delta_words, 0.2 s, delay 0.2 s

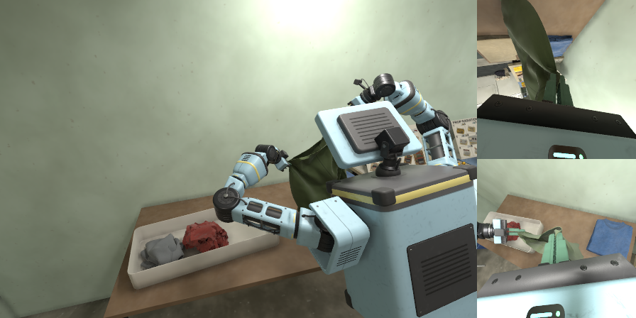R 463 290 1075, -53 66 53, 73 3 69, 2. L 203 506 1047, 58 58 56, -33 -46 82, 5. Base. Camera 906, -4 40 92, 100 9 0

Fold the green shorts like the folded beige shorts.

R right 32 down 20 away 14 tipnear 7 cw 8 tipleft 5 close 2 L left 5 up 72 near 19 ccw 6 tipleft 8 open 2 B500500500
